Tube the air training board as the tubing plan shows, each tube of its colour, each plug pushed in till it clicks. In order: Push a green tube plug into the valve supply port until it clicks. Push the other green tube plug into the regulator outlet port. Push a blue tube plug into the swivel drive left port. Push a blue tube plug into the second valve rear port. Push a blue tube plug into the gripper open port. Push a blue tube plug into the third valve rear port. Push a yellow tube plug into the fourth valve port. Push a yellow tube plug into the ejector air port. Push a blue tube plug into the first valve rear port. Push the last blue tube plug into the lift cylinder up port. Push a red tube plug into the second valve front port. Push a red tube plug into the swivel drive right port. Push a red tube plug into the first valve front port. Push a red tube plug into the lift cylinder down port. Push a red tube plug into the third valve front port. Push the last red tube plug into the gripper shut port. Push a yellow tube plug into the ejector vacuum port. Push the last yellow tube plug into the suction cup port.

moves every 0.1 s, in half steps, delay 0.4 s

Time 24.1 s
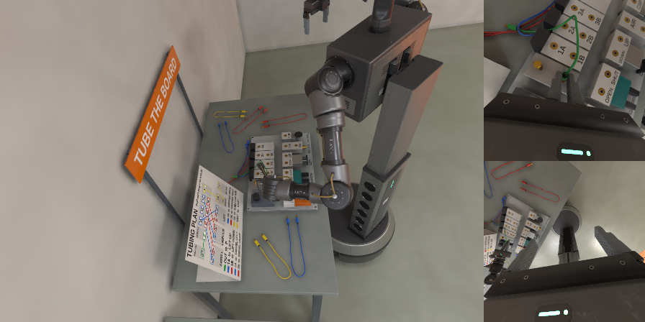C550 R549672571500600500577500564110e600603606 L473788451488576564598500518011e537723384

L502520501
L502522501
L502522501
L500500500498500499500
hold
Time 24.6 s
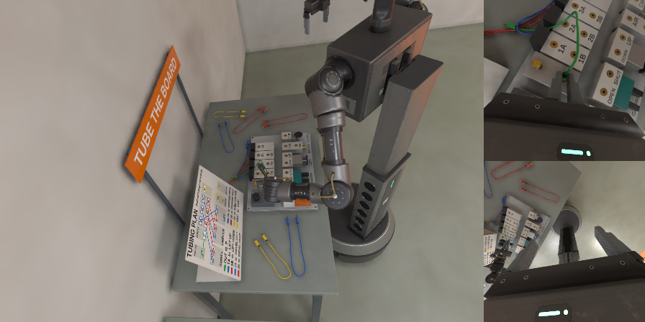C550 R549672571500600500577500564110e600603606 L473790451487575565598501518011e537724385

hold
hold
hold
hold
L502502501498500499524
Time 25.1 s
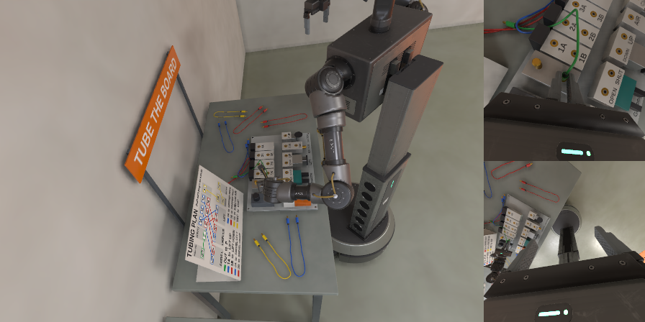C550 R548673571500600500577500564110e600603606 L473790451488575564598500518012e537724385

hold
hold
hold
L502498501
hold
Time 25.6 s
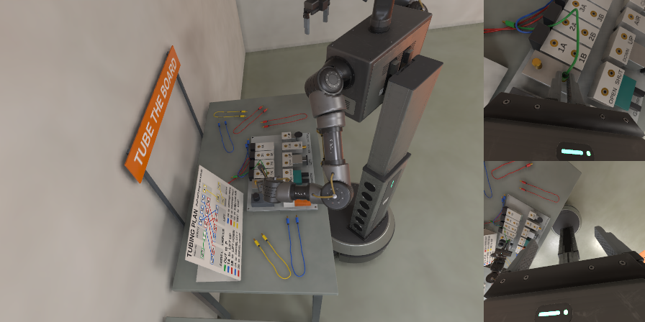C550 R549672571500600500577500564110e600603606 L473790451488576564598500518017e537724385

L502494497502498501500
L502476487504498505500
L504454478508496513500
L506432469516496529500
L510416460518498549500
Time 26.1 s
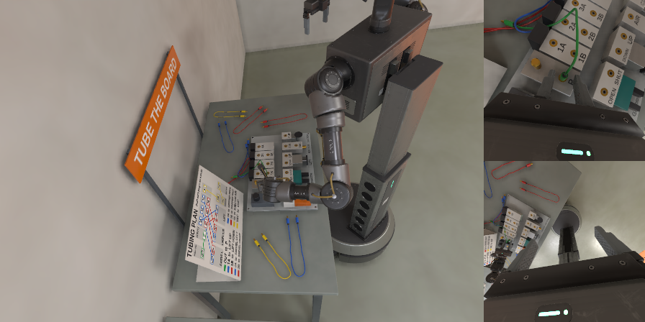C550 R549672571500600500577500564110e600603606 L473790451488576564598500518036e537724385

L509396452507508573500e635488524
L497392458491518591500e625518554
L466422492470526600500e574548568
L434462531453532600500e519564564
L414498558437534593500
